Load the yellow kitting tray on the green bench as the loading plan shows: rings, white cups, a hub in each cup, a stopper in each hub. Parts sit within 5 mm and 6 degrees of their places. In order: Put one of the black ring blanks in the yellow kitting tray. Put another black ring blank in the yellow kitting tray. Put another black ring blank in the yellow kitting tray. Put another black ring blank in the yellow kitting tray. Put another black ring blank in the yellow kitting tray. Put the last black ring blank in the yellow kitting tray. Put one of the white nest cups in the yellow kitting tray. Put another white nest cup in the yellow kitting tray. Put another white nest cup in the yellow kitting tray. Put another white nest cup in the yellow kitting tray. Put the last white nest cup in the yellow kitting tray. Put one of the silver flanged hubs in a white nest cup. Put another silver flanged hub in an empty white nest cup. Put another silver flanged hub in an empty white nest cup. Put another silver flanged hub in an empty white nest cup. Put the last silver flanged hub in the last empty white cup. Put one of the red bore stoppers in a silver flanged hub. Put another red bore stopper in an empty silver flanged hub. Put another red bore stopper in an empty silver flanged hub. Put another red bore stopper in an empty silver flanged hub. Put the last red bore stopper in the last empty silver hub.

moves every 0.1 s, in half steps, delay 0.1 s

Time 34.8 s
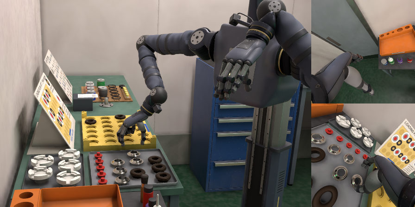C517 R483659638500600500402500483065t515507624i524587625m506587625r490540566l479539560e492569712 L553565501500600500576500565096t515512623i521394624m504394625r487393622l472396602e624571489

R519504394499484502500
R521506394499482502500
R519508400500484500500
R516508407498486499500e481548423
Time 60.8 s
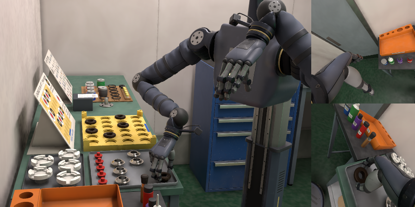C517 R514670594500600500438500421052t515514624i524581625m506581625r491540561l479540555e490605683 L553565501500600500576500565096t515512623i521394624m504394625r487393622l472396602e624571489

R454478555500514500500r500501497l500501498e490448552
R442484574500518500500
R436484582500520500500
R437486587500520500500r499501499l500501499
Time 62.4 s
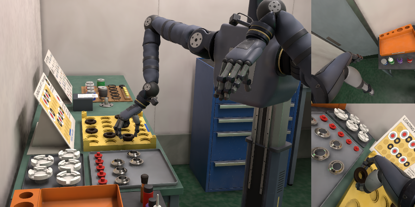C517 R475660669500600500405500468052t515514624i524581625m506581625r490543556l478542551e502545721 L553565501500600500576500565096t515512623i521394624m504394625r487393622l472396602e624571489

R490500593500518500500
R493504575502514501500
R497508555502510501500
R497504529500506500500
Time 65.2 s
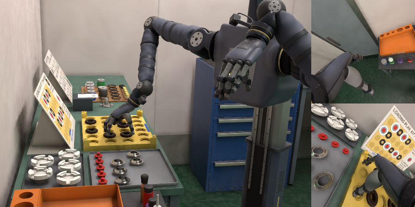C517 R466658664500600500401500487095t515491624i524600626m506602625r490541564l478540558e499550720 L553565501500600500576500565096t515512623i521394624m504394625r487393622l472396602e624571489

R442496418500506500500r500499501
R435498422r500499501
R427498429499504502500l500499501
R422498436499506502500
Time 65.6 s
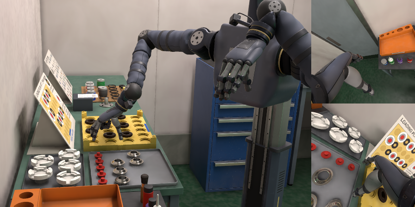C517 R454657645501600500400501491096t515491624i524603625m506603625r490540566l479540559e493565714 L553565501500600500576500565096t515512623i521394624m504394625r487393622l472396602e624571489

R417498443499506502500
R414500450500506500500
R415502459e474536448
R419504465499504502500e475528449
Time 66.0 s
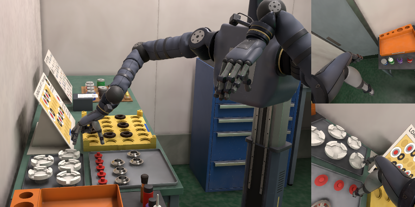C517 R436657633501600500400501496096t515491624i524603625m506603625r490540566l479539560e487577703 L553565501500600500576500565096t515512623i521394624m504394625r487393622l472396602e624571489

R434508476
R455512484499502502500
R475508492
hold
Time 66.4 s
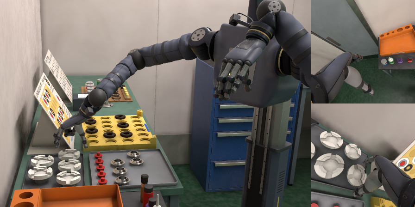C517 R421659627501600500400501498096t515491624i524603625m506603625r490540566l479539560e483582694 L553565501500600500576500565096t515512623i521394624m504394625r487393622l472396602e624571489

hold
R501500503
hold
hold
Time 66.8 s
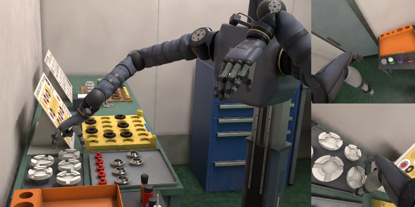C517 R420659626500600500400500498096t515491624i524603625m506603625r490540566l479539560e483583693 L553565501500600500576500565096t515512623i521394624m504394625r487393622l472396602e624571489

R500516500
R500530500
R500534500
R500528500t500506500i500495500m500495500
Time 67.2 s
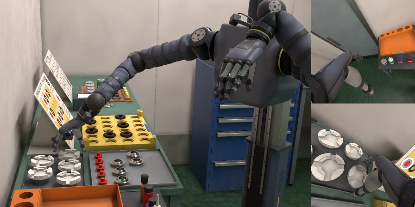C517 R420664626500600500400500498096t515491624i524603625m506603625r490540566l479539560e483585692 L553565501500600500576500565096t515512623i521394624m504394625r487393622l472396602e624571489

R500518500t500514500i500487500m500487500
Rt500513500i500488500m500487500
Rt500506500i500495500m500495500
R503500499t500505501i500499501m500499500
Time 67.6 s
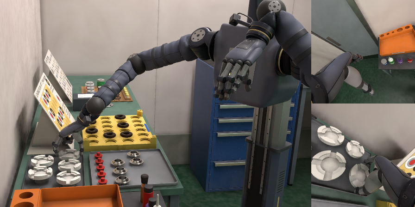C517 R420667627500600500400500498079t515500624i524594625m506594625r490540566l479539560e483587691 L553565501500600500576500565096t515512623i521394624m504394625r487393622l472396602e624571489

Rt500510501i500496501m500497500r500501498l500501498
Rt500514501i499493501m500494500r500500497l501500497
R500500500t501513501r500500497l501501497
Rr500500497l501501497
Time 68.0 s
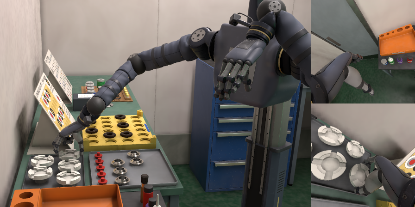C517 R420667626500600500400500498078t515501624i524594625m506594625r490540564l479539558e483587691 L553565501500600500576500565096t515512623i521394624m504394625r487393622l472396602e624571489

Rr500500497
R500498500r500500497l500500498
R500484500r500500497l500500498
R504468502
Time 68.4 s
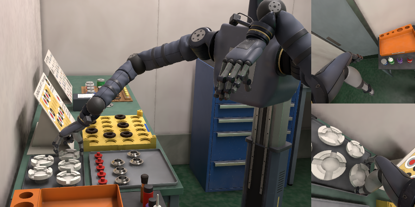C517 R420667626500600500400500498078t515501624i523594625m506594625r490540560l479540555e483587691 L553565501500600500576500565096t515512623i521394624m504394625r487393622l472396602e624571489

R528462511r500501497l500501498
R556466523500502500500
R578478536
R592486544500502500500r499501499l500501499
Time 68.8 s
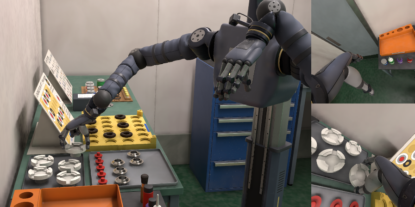C517 R428659630500600500400500499078t515501624i523594625m506594625r490541557l479541552e484582697 L553565501500600500576500565096t515512623i521394624m504394625r487393622l472396602e624571489

R596492550
R594494555501502498500
R592494561r500502499l500500499
R588494566501502498500
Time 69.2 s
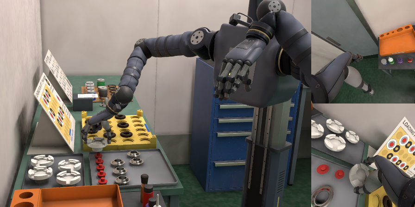C517 R449658641499600500400499500078t515501624i523594625m506594625r490542556l478542551e490572709 L553565501500600500576500565096t515512623i521394624m504394625r487393622l472396602e624571489

R583494572500504500500
R576496578
R567496585501502498500
R560496591501502498500e530428521
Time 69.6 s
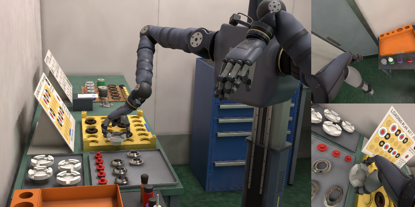C517 R466657657499600500400499502078t515501624i523594625m506594625r490543556l478542551e496558717 L553565501500600500576500565096t515512623i521394624m504394625r487393622l472396602e624571489

R549496598
R537496601498504499500
R526496606501504498500
R515496607
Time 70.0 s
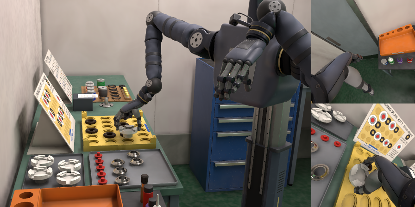C517 R476656679499600500400499504078t515501624i523594625m506594625r490543556l478542551e502542721 L553565501500600500576500565096t515512623i521394624m504394625r487393622l472396602e624571489

R503498609501502498500
R494498610500504500500
R486498609500504500500
R478498608e539492520
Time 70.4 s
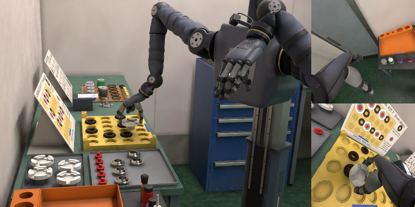C517 R477656703500600500400500506078t515501624i523594625m506594625r490543556l478542551e508532722 L553565501500600500576500565096t515512623i521394624m504394625r487393622l472396602e624571489

R468500606500502500500t499512500e556506533
R463500602e568522540
R463502595502502501500e571536542
R464502589e570548539
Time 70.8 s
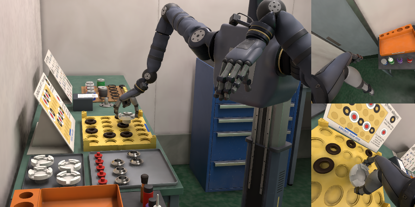C517 R470656726500600500400500507078t514501624i523594625m506594625r490543556l478542551e520533728 L553565501500600500576500565096t515512623i521394624m504394625r487393622l472396602e624571489

R467506571500502500500e557550530
R473508550500502500500e536546519
R484504524
hold
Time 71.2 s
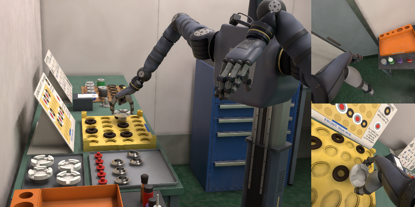C517 R463658740500600500400500509078t514501624i523594626m506594625r490543556l478542551e532544735 L553565501500600500576500565096t515512623i521394624m504394625r487393622l472396602e624571489

Rt502512501
hold
hold
hold
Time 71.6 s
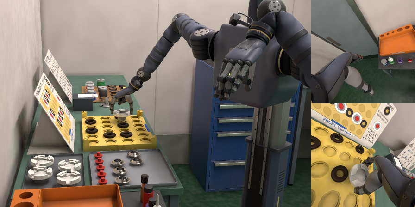C517 R463658740500600500400500509078t515501624i523594626m506594625r490543556l478542551e533545735 L553565501500600500576500565096t515512623i521394624m504394625r487393622l472396602e624571489

R500508500
R500518500
R500522500
R500520500
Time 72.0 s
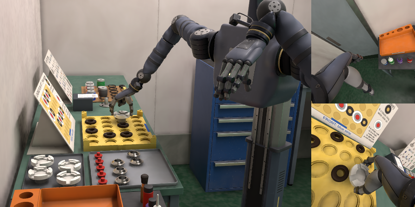C517 R463660740500600500400500509078t515501624i523594626m506594625r490543556l478542551e532546735 L553565501500600500576500565096t515512623i521394624m504394625r487393622l472396602e624571489

R500516500
R500510500t500509500i500495500m500496500
Rt500503500i500498500m500499500
R500498500t500499500i500501500m500501500
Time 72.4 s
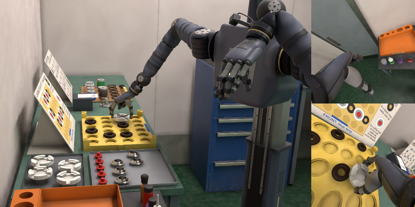C517 R463664740500600500400500509079t515500624i524594625m506594625r490543556l478542551e532550736 L553565501500600500576500565096t515512623i521394624m504394625r487393622l472396602e624571489

R500492500t500498500i500502500m500502500
R500486500t500497500i500503500m500503500
R501474498t500496500i500504500m500505500
R501466492t500493500i500504501m500507500r500498504l501498504
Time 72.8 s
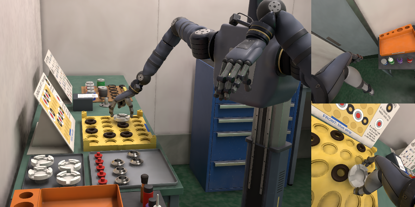C517 R463661740500600500400500509085t515497624i524597625m506597625r490543556l478542551e532549736 L553565501500600500576500565096t515512623i521394624m504394625r487393622l472396602e624571489

R495470464499502502500l500499503e477454487
R489480426i500502500r500498507l501498506e441454474
R483490403500504500500r500499504l500499503e422458464
R483496394r500500504l500500503e421470459
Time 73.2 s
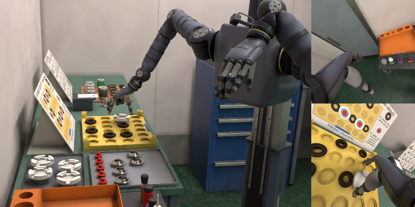C517 R461655729499600500401499510096t515491624i524601626m506603625r490541562l478540556e526539732 L553565501500600500576500565096t515512623i521394624m504394625r487393622l472396602e624571489

R483500392501504498500r500500502l500500502e434488465
R485500394500506500500i500501500r500500502e449498473
R484498396r500500502l501500502e457508478
R479498397500504500500
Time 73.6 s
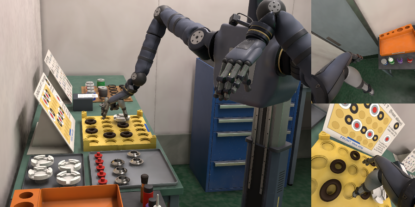C517 R457655706499600500401499514096t515491624i524602626m506603625r490541565l478539558e511536725 L553565501500600500576500565096t515512623i521394624m504394625r487393622l472396602e624571489

R478500396498506499500r500499501
R478500396
R476500395500504500500
R474500394500504500500
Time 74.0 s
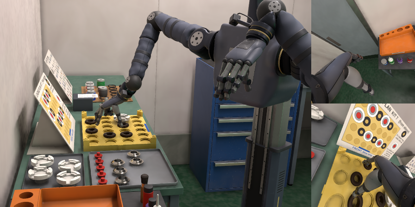C517 R453655683500600500401500517096t515491624i524602626m506603625r490540566l479540559e504542722 L553565501500600500576500565096t515512623i521394624m504394625r487393622l472396602e624571489

R473500396500504500500
R472500398500504500500
R471500395500504500500
R469502397500504500500
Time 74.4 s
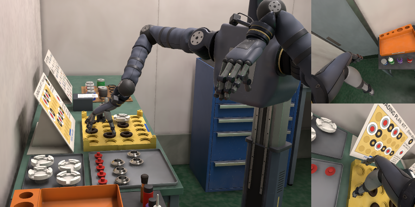C517 R447655660500600500402500520096t515491624i524601626m506603625r490540566l479540559e496557717 L553565501500600500576500565096t515512623i521394624m504394625r487393622l472396602e624571489

R466502398499506502500
R466502398
R466502398500504500500
R466504398500504500500
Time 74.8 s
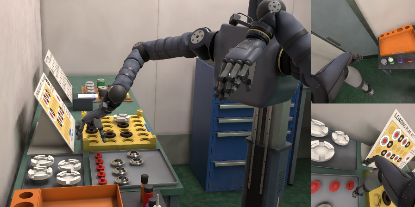C517 R439656637500600500403500524096t515491624i524601626m506603625r490540566l479540559e488576705 L553565501500600500576500565096t515512623i521394624m504394625r487393622l472396602e624571489

R465506400500504500500e470556410
R463504401501504503500e472546404
R463506405501504503500e478540405
R468508414499504502500e485534410
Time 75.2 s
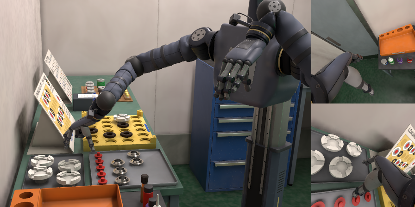C517 R431657615500600500404500527096t515491624i524601626m506603625r490540566l479540559e481588686 L553565501500600500576500565096t515512623i521394624m504394625r487393622l472396602e624571489

R474510431499504502500e490522425
R481512451
R489508474
hold
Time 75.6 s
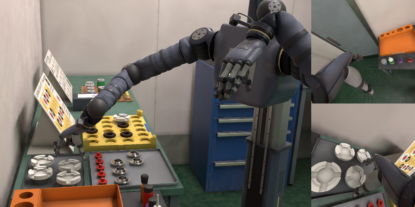C517 R426659601500600501404500529096t515491624i524601626m506603625r490540566l479540559e479594669 L553565501500600500576500565096t515512623i521394624m504394625r487393622l472396602e624571489

hold
hold
R500516500
R499532497
